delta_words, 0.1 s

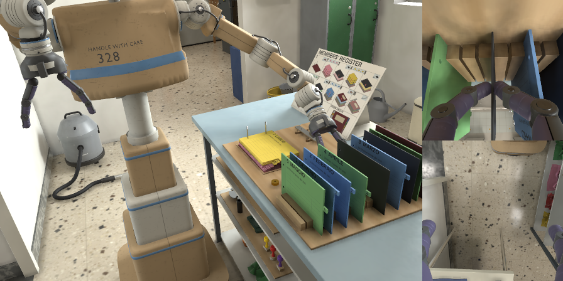R -390 285 755, 0 100 0, 94 0 34, 126, tips 0 -74 146, 0 74 147. L 344 592 951, 24 64 -73, 95 1 32, 0, tips 0 8 147, 0 -8 147. Base. Camera 679, -5 46 89, 99 10 0

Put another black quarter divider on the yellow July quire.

R near 1 L left 1 up 18 away 2 tipaway 0t500475484i500535475 B500500500
